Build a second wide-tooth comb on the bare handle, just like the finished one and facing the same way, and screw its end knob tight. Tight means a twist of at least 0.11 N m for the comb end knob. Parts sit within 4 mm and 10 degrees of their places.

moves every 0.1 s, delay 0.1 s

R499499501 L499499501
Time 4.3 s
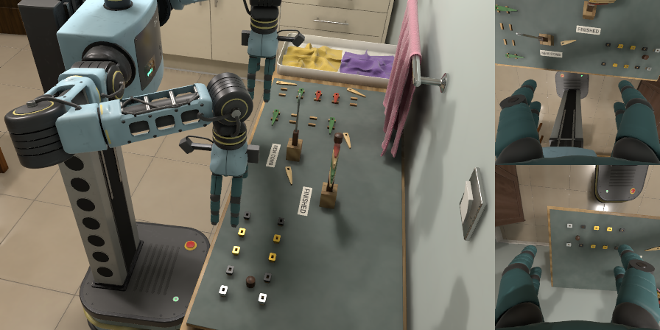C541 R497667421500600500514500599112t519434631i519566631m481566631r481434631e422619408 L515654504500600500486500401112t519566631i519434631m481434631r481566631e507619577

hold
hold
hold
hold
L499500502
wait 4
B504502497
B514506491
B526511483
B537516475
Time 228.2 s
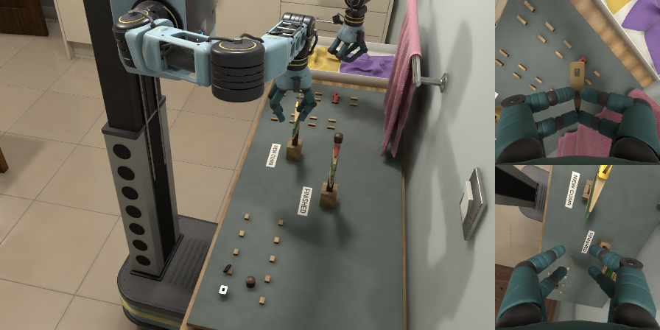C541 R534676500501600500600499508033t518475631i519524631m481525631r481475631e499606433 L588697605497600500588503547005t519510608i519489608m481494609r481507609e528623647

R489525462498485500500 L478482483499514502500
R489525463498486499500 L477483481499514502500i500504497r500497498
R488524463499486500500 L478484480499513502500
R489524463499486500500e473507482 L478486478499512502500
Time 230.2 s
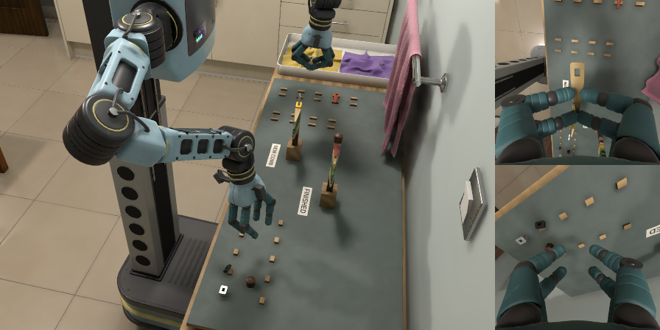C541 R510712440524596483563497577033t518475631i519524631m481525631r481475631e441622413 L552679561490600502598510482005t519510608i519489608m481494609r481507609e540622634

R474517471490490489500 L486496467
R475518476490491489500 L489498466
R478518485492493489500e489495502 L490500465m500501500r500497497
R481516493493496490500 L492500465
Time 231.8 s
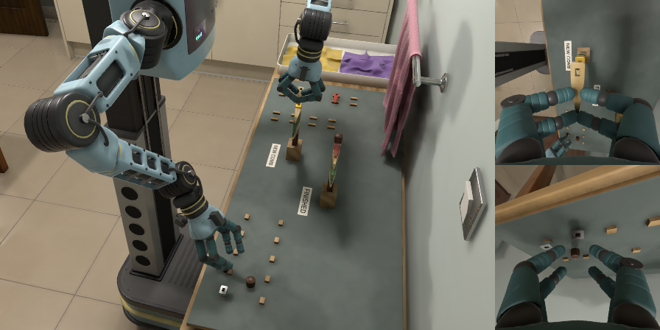C541 R496724428550582471550500587033t518475631i519524631m481525631r481475631e428620416 L541682524490599503596511475005t519510608i519489608m481493609r481506608e553626599

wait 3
R500499502
R500499503 L500500503
hold
hold
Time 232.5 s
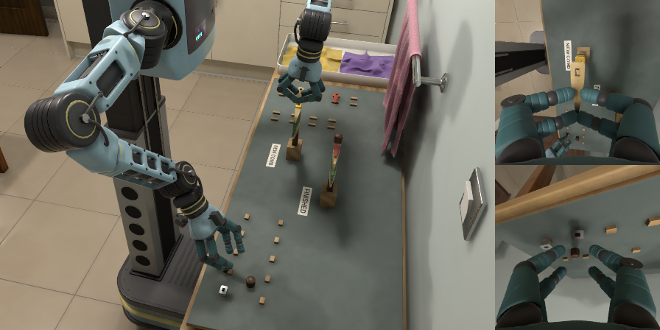C541 R496724428550582471550500587033t518475631i519524631m481525631r481475631e429620416 L541682524490599502596511475005t519510608i519489608m481493609r481506608e552626599

Lm500502499r500498499
hold
hold
L498500501
L498501501500499500500
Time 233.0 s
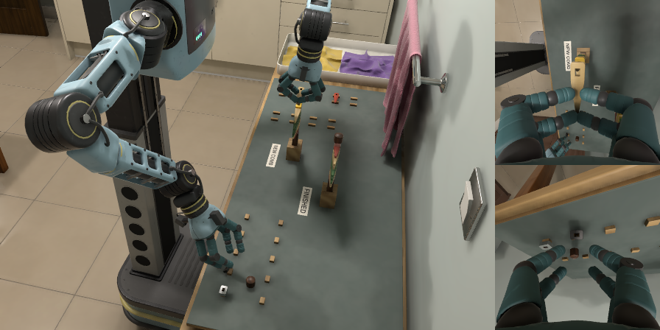C541 R496724429550582471550500587033t518475631i519524631m481525631r481475631e429620416 L541682524490599502596511475005t519510608i519490608m481493609r481506608e552626599

L498502502
L498502502
L499503502
L499505501
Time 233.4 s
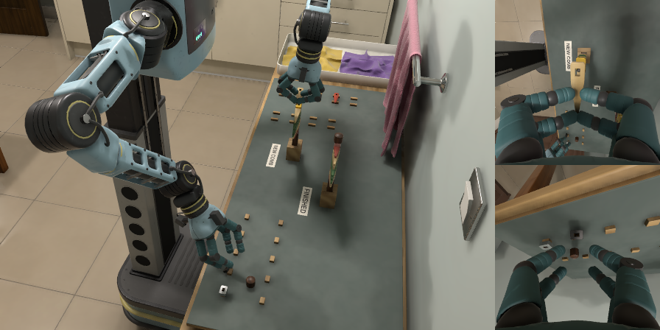C541 R496724429550582471550500587033t518475631i519524631m481525631r481475631e429620416 L540683524490599502597511476005t519510608i519490608m481493609r481506608e552626599

L499507501
L499508501m500503498
L499508502
L499507502
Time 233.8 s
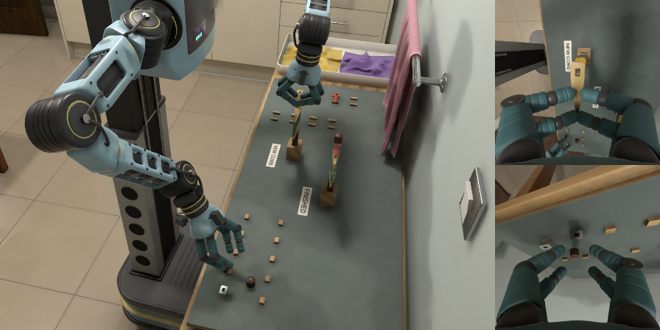C541 R496724429550582471550500587033t518475631i519524631m481525631r481475631e429620416 L540685524490599503597511476005t519510608i519490608m481493609r481506608e552627599

L500505502
hold
hold
hold
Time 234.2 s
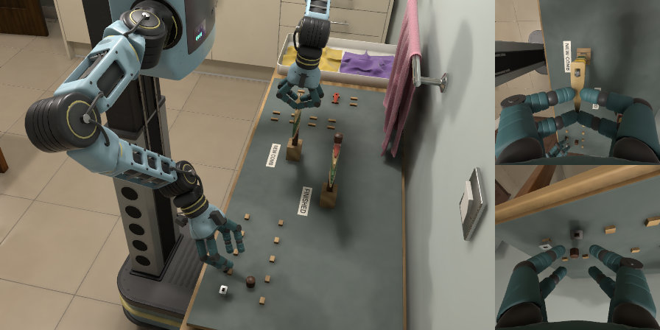C541 R496724429550582471550500587033t518475631i519524631m481525631r481475631e429620416 L540687525490599502597511476005t519510608i519490608m481494609r481506608e552628599

L499502501
L498505501
L498509501
L499511501
L500510501
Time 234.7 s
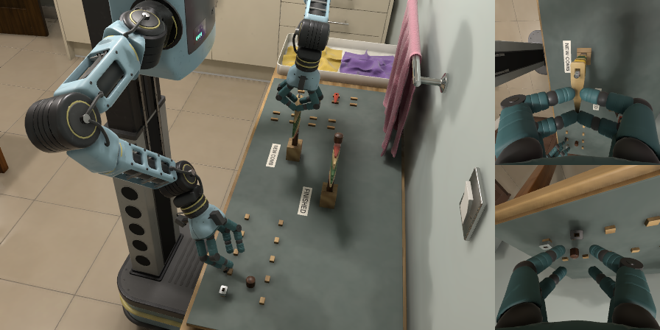C541 R496724429550582471550500587033t518475631i519524631m481525631r481475631e429620416 L540689524490599503597511476005t519510608i519490608m481494609r481506608e552629599

L500507501
hold
Li500503498m500502498r500499499
L499500501t500499500i500501500m500501500
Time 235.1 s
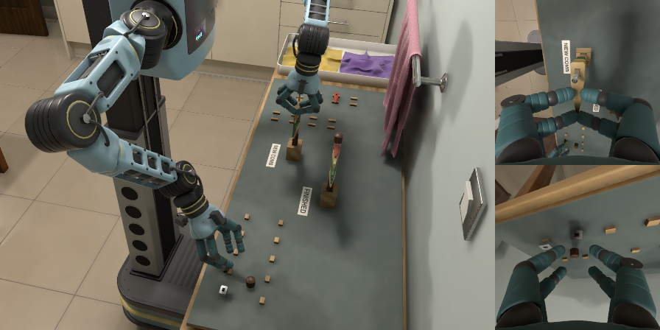C541 R496724429550582471550500587033t518475631i519524631m481525631r481475631e429620416 L540691524490599503597511476005t519510608i519490608m481494609r481506608e552630599

Lt500501500i500499500m500499500r500501500
Lt500504500i500497500m500496500r500503500
Lt500506500i500494500m500494500r500506500
Lt500510501i500490501m500486500r500514501
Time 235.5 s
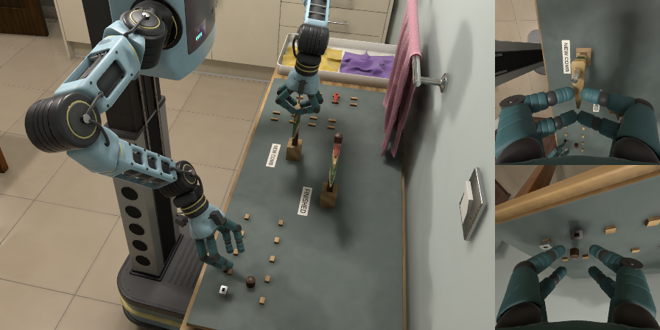C541 R496724429550582471550500587033t518475631i519524631m481525631r481475631e429620416 L540691524490599502597511476008t519512608i519488609m481492610r481508608e552630599

hold
Li500494500
hold
hold
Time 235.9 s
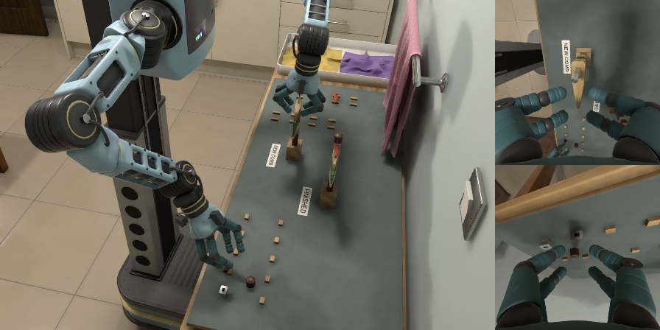C541 R496724429550582471550500587033t518475631i519524631m481525631r481475631e429620416 L540691524490599502597511476026t519521609i519479609m481479610r481520609e552630599

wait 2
R500500501499500499500 L500490501
R500502501499499497500 L500479501
R500504500498499496500 L502468504
R499506499497498494500 L505465509
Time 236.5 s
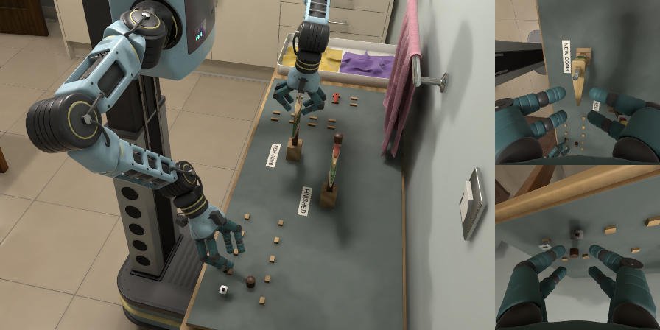C541 R496724429551581471549500587033t518475631i519524631m481525631r481475631e429620416 L540689524490599502597511476027t519521609i519478609m481479610r481521609e552629599

R499507499496498494500 L510472520
R499507500497498493500 L515483533500499500500
R500507499497499494500 L520493543
R501507500497499494500t500501500i500499500m500499500r500501500 L523498549
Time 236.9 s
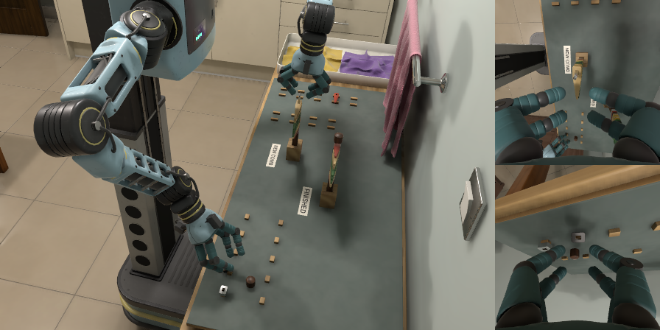C541 R496727428557576469547500588033t518475631i519524631m481525631r481475631e433622415 L544679529490599502597510476027t519521609i519478609m481479610r481521609e552625605

R501508499497498495500i500499500 L524503550
R501508500498499496500e510509499 L524507549
R501508499 L522515546501501499500
R501507499 L521522543500501498500e482501532
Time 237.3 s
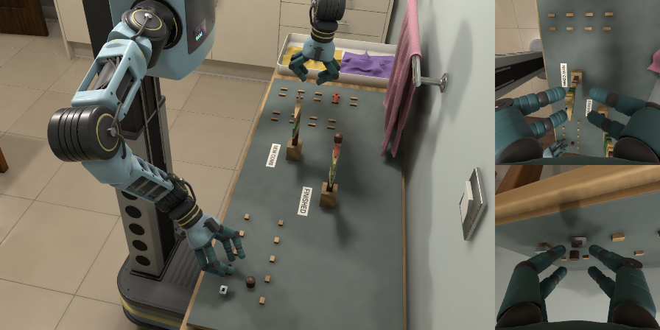C541 R497729427562571468546500589031t518476631i519524631m481524631r481476631e437625414 L552679546490599501597510477027t519521609i519478609m481479610r481521609e548624620

R501506499e503505501 L519527541500500497500
R502504500 L518530539
L518531539500500497500
L519530538
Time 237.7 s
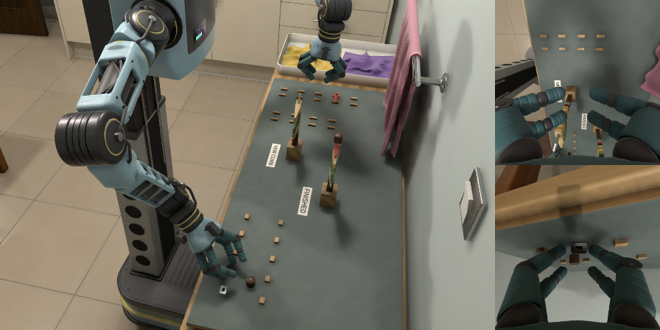C541 R498732427563571468546500589031t518476631i519524631m481524631r481476631e439627414 L560688560492600501597508476027t519521609i519478609m481479610r481521609e542625631

L520529539500500497500
L520529541500500497500
L519529542500500497500
L519530541500500497500
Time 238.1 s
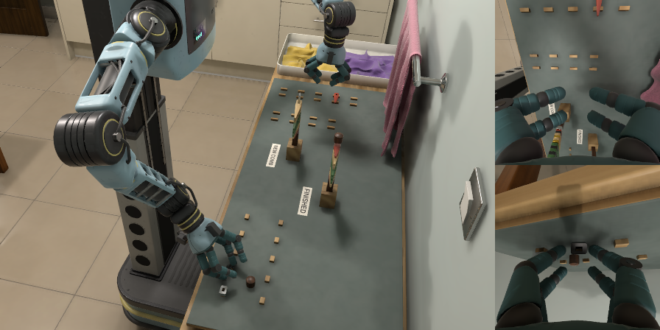C541 R498732427563571468546500589031t518476631i519524631m481524631r481476631e439627414 L568698572494600501597506476027t519521609i519478609m481479610r481521609e536627638

L519530540500500497500
L520529540500500497500
L520529540500500497500
L519529539500500497500e495502504
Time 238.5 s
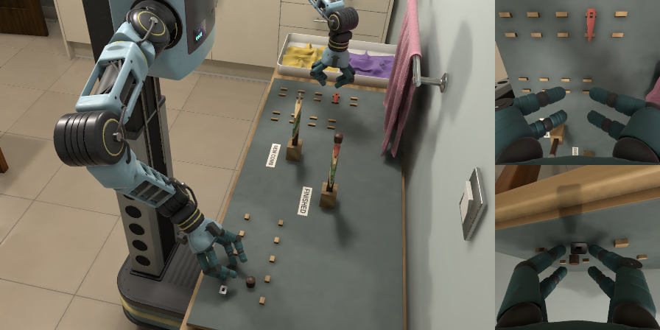C541 R498732427563571468546500589031t518476631i519524631m481524631r481476631e439627414 L575709586497600500597503476027t519521609i519478609m481479610r481521609e532628642

L518532536500500497500
L516534533
L512536526500500498500
L508534519
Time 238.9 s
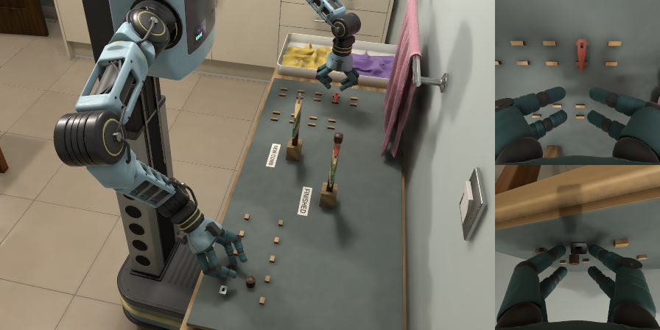C541 R498732427563571467546500589031t518476631i519524631m481524631r481476631e439627414 L582720599499600500597501476027t519521609i519478609m481479610r481521609e531630643

L504529512
L502521507
L500512504
hold
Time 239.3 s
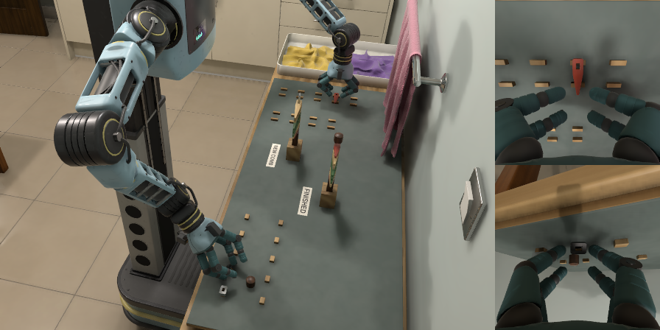C541 R498732427563571467546500589031t518476631i519524631m481524631r481476631e439627414 L585730604499600500597501476027t519521609i519478609m481479610r481521609e532634640

hold
L499500500
hold
hold
hold
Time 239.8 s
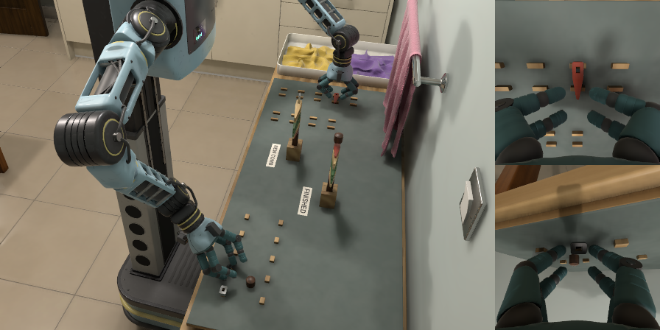C541 R498732427563571467546500589031t518476631i519523631m481524631r481476631e439627414 L585732604500600500597500476027t519521609i519478609m481479610r481521609e532634640

hold
R499500499 L499499498
hold
hold
hold
R499500500
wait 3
R499500501 L500504501
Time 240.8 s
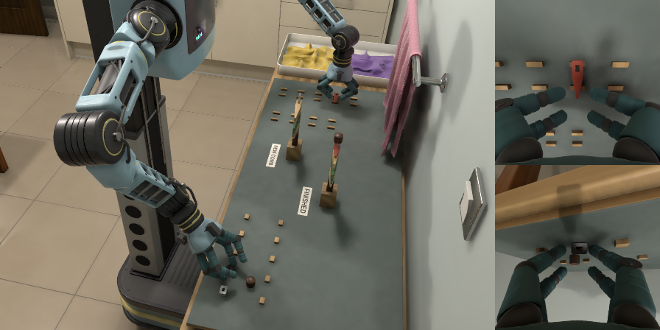C541 R498732427563571467546500589031t518477631i519524631m481524631r481476631e439627414 L585732604500600500597500476027t519521609i519478609m481479610r481521609e532634640

R500501501 L500507501
L500511501
L500512500
L500513501
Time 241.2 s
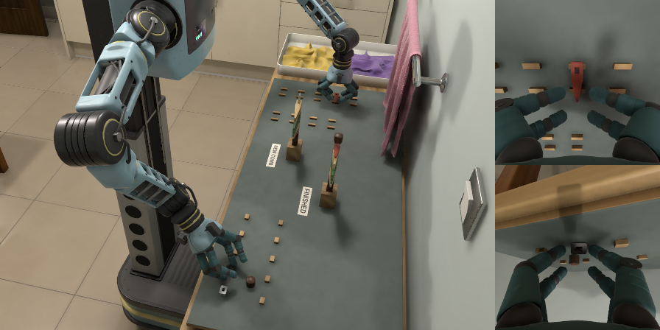C541 R498732427563571467546500589031t518476631i519523631m481524631r481476631e439627414 L585735604500600500597500476027t519521609i519478609m481479610r481521609e533635639

L500513500
Ri500501501 L499511500
L499508500
hold
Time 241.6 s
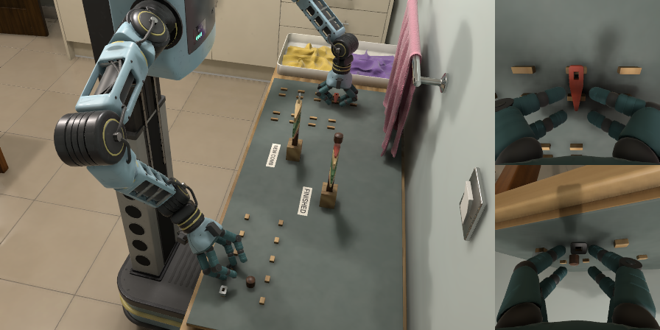C541 R498732427563571467546500589031t518476631i519523631m481524631r481476631e439627414 L585739604500600500597500476027t519521609i519478609m481479610r481521609e533638637

Rt501500500
Ri500502500
Rt500506500i500496500m500494500r500505500 Lt500495500i500505500m500506499r500495500
R499501501t500510500i500495500m500490500r500510500
Rt500505500m500495500r500506500 Lt500495500i500505500r500495500
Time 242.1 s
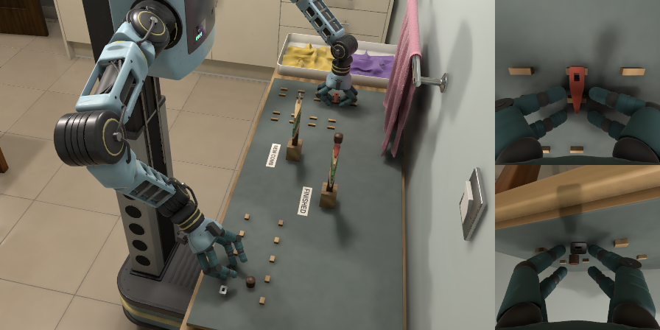C541 R498732427563571467546500589030t519476631i519523631m481523631r481477631e439627414 L585740604500600500597500476025t519520609i519479609m481479610r481520609e533638637

R499501500t500506500i500494500m500495500r500504500 Lt500495500i500505500m500505500r500495500
Rt500501499i500494499m500497500r500503500 Lt500495500i500505500m500505500r500495500
Ri500494499 Lt500495500i500505500m500505500r500495500
Rt500503499i500496499m500499500r500501500 Lt500497500i500502500m500505500r500495500
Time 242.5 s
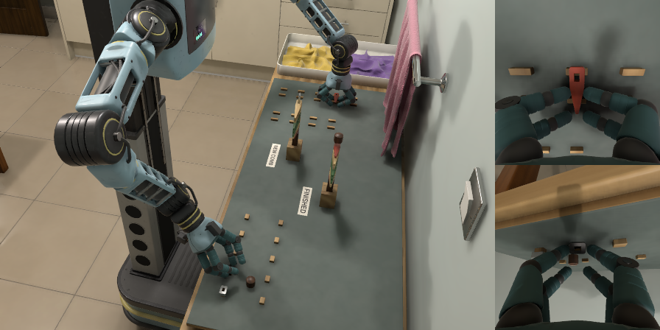C541 R498732427563571468546500589023t518482632i519521632m481516631r481484631e439627414 L585740604500600500597500476012t519514609i519485609m481486609r481514609e533638637

Rt500508498i500489496m500493497r500507497 Lt500501500i500499500m500505500r500495500
Rt500512496i500482493m500486494r500514494 Lm500505500r500495500
Rt500514495i500479492m500483492r500517493 Lm500505500r500495500
Lt500498499i500503499m500501499r500499499
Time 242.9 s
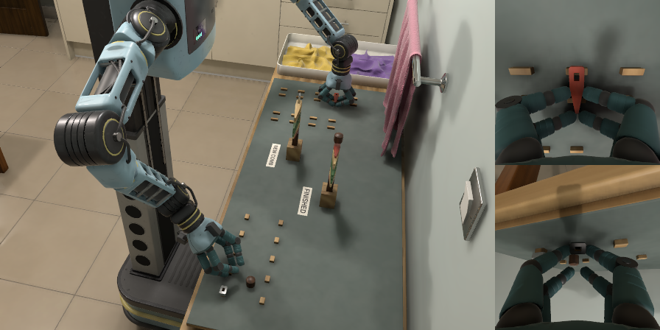C541 R498732427563571468546500589017t518484631i519518631m481509629r481490629e439627414 L585740604500600500597500476012t519513609i519485610m481492609r481508609e533638637

Ri500481493 Lt500495497i500507496m500503496r500496496
Lt500493496i500510494m500507494r500493494
Lm500506495
Lm500506496
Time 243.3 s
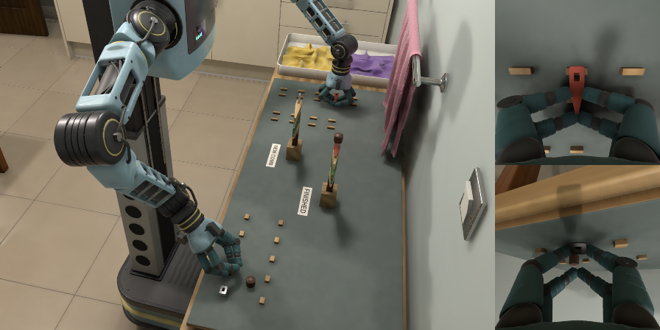C541 R498732427563571467546500589016t518485630i519517630m481506627r481494627e439627414 L585740604500600500597500476009t519511608i519487609m481494607r481506608e533638637

hold
Li500509494
Lm500506496r500494495
R499498500 L499497500
R499496500 L499495500t500494497
R500494500t500510496i500484494m500493497r500506497 L499493500m500507495r500493495
R500492500t500506498i500490497m500499500r500501500 L498491500
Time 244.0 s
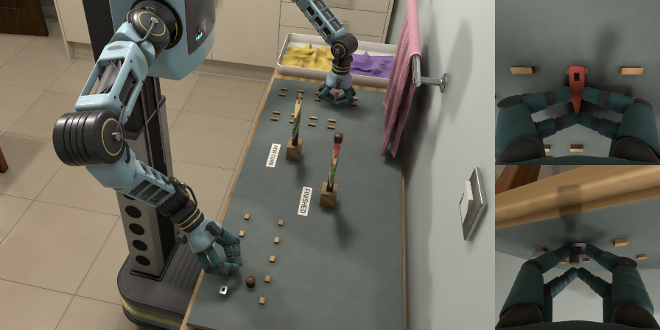C541 R498731427563571468546500589015t518485630i519517631m481506627r481494627e438627414 L585739604500600500597500476008t519511608i519487609m481494607r481506607e533638637

R500490501t500505499i500492498m500501501r500498501 L498490500
R500489501 L499489501
R500490501i500491497 L500490500
R500492500 L500492500
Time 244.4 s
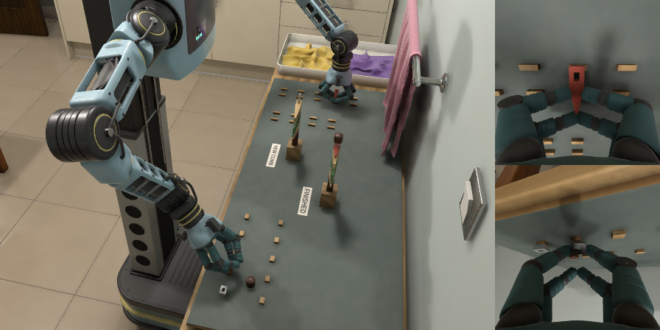C541 R498728427563571467546500589017t518485631i519518631m481507628r481492628e436625414 L585736604500600500597500476008t519511609i519487609m481495607r481506607e533636639

L499495500
hold
hold
hold
R503497500501499502500 L498495500
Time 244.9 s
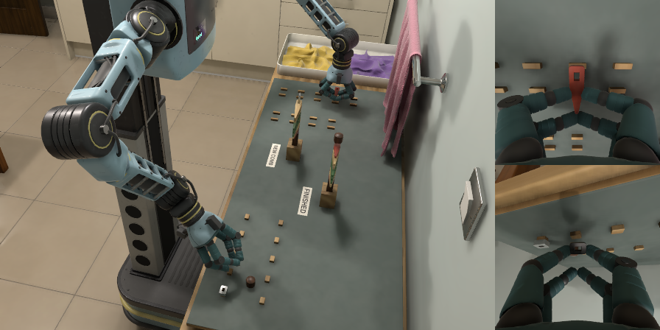C541 R498727427563571467546500589017t518485631i519518631m481507628r481492628e435624414 L585734604500600500597500476008t519511609i519487609m481495607r481506607e532635639

R507494501502498505500 L497490499
R513491503503498508500 L496483498
R516488504504497511500 L495479497
R519486505505497512500 L495476497
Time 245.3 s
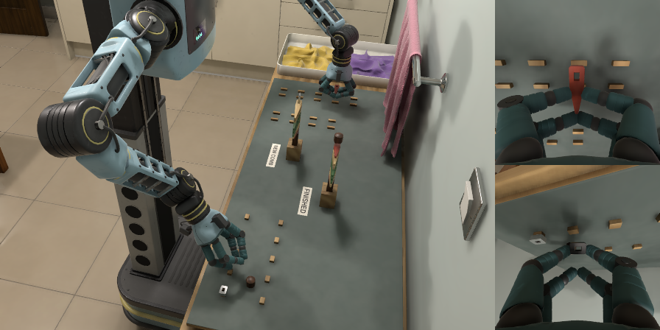C541 R501725427559575470545501590017t518485631i519518631m481507628r481492628e433622415 L584730604500600500597500476008t519511609i519487609m481495607r481506607e532634641

R520484505506496513500 L495476496
R521483506506496513500 L494477496
R522483508506496513500 L494478495
R522483511506497513500t500506498m500499499r500501499 L493479494
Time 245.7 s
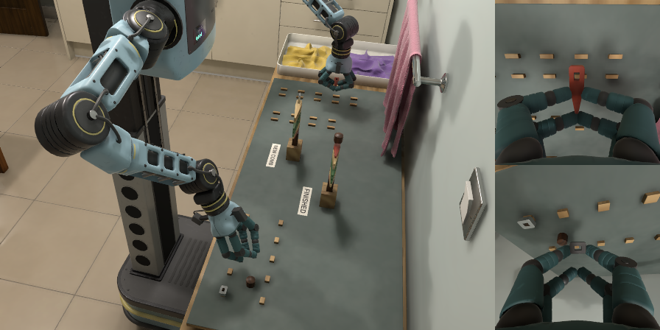C541 R508720429547585478541501591016t518485631i519518631m481507629r481492628e433620415 L582722602501600500597500476008t519511609i519487609m481495607r481506607e530631644

R520483514506497513500t500505498i500492497r500500499 L492479493
R517483517505497512500 L491479491
R514483520504496511500 L490479491
R512483525504497510500r500501500 L488480490
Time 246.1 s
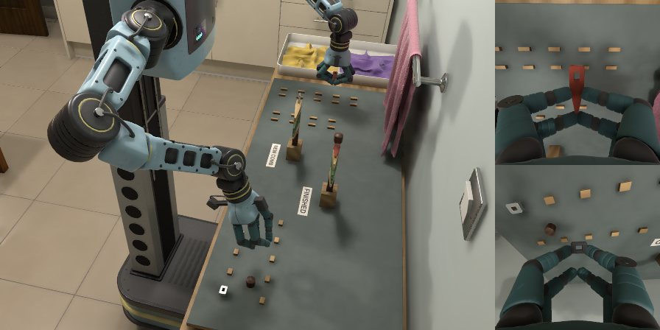C541 R515714434535592485537500593014t518486630i519516630m481507628r481492628e437621414 L580715600500600500597500476008t519511609i519487609m481495607r481506607e528628646

R510483530503497509500 L487481489
R510482534503497509500 L487482488
R510481536502497509500 L487483488
R511480536502497509500 L488483488
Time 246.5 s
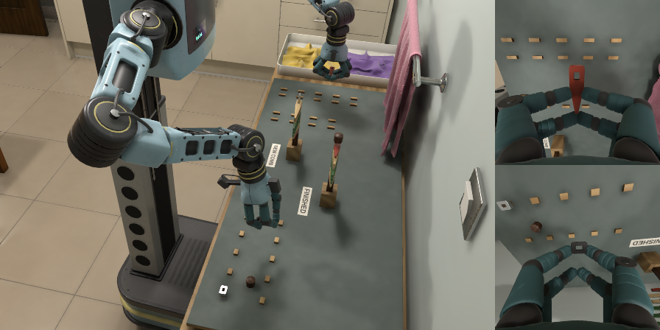C541 R519708444525596490534501594014t518486630i519516630m481507628r481492628e445623413 L576709596501600500597499476008t519511609i519487609m481495607r481506607e526626648

R511480537503497508500 L488483487e500493501
R512480537503497508500t500506498i500491497m500498499r500502499e535509504 L487483487
R511480537503497509500t500504499i500493498m500499500r500501500 L486483487
R511480537502497509500 L486483487
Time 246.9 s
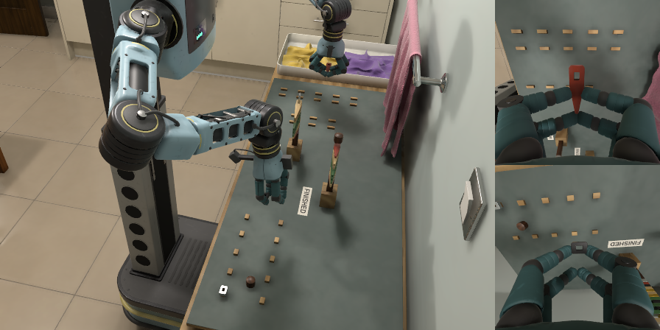C541 R523702456516599494530501595014t518486630i519516630m481507628r481492628e456625413 L571703592501600500597500476008t519511609i519487609m481495607r481506607e526624648

R512479536502498508500t500506498i500491497m500498499r500502499 L487482487
R512480537503498508500t500505498i500493498m500499500r500501500 L487482487
R512480536503497509500 L487482487
R512480537503497509500 L486482487
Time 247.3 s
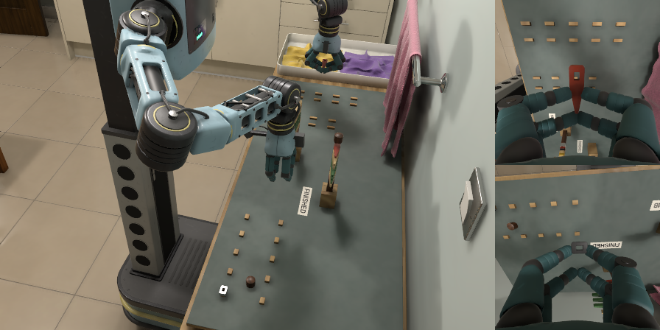C541 R528695469505600497528501596014t518486630i519517630m481507628r481492628e470627416 L567697587501600500597499476008t519511609i519487609m481495607r481506607e525623649

R512479537503497508500t500504499 L486482487
R511481537503497508500e539497521 L487482487
R510482537502497508500 L487482487
R510484537r500500499 L486483488
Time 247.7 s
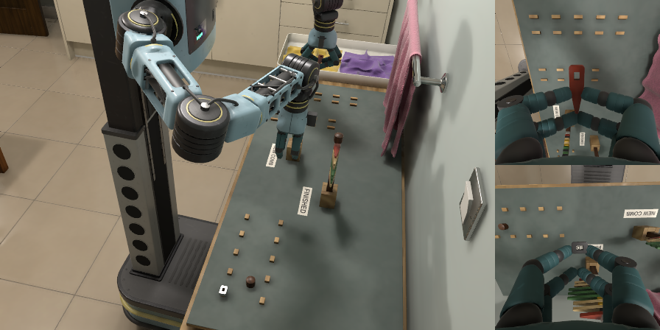C541 R532688482495600501524500597014t518486630i519517631m481507628r481492628e484627422 L563691583501600500597500476008t519511609i519487609m481495607r481506607e526622649

R511485538501499503500m500501500r500499500 L486483488
R511487538i500494498 L487484489
R511489538t500504498 L489486490
R511490539i500493498 L491489492
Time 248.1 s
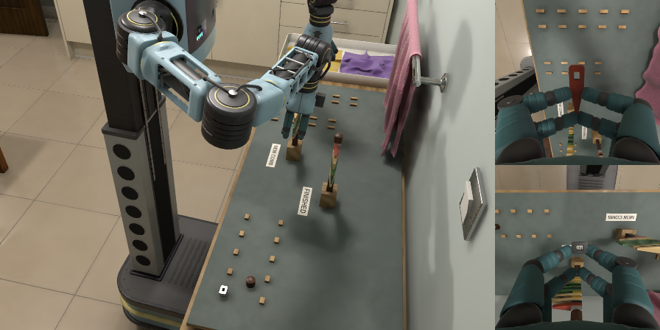C541 R536683495491600501523501597014t518486631i519517631m481508628r481491628e496627430 L558685579500600500597500476008t519511609i519487609m481495607r481506607e526622648

R511490540m500499500r500501500 L493492494
R511490540t500505498i500490497m500497499r500503499 L496495496
R511490540t500507498i500488496m500495498r500505498e523495533
R512490541t500505498i500490497m500497499r500502499 Le501497500
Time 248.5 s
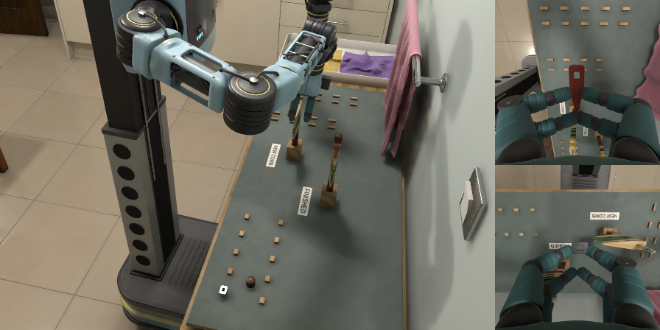C541 R541680508490600501523501597014t518486630i519517631m481507628r481492628e506627440 L557683577500600500597500476008t519511609i519487609m481495607r481506607e527621648

R512490541t500507498i500489496m500496498r500504498
R511493540t500508497i500487495m500494498r500505498
R509497538t500509497i500485494m500493497r500507497
R507501534t500510496i500483493m500491496r500509496
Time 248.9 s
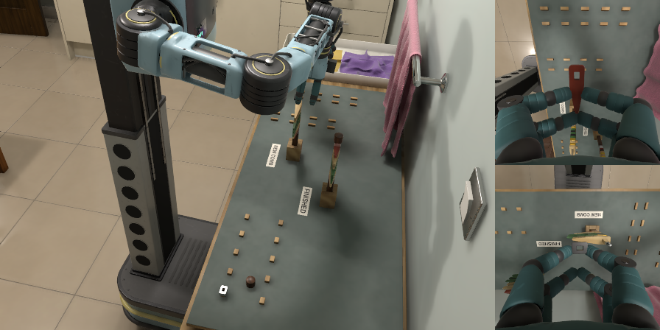C541 R546677522490600501523501597013t518487630i519516631m481506628r481493628e513624453 L557683577500600500597500476008t519511609i519487609m481495607r481506607e527620647

R506505530i500482492m500491495
R503507522i500483493
R501507513m500492496r500508496
R499505506
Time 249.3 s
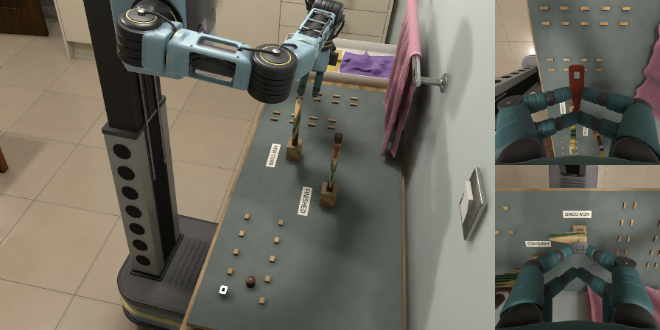C541 R549679532491600501523501597013t518487630i519516630m481505628r481493628e517625463 L557683577500600500597500476008t519511609i519487609m481495607r481506607e527620647

Rt500506498i499489496m500498499r500502499
Rt500503499i499494498m500502501r500498501
hold
R499499499m500501500
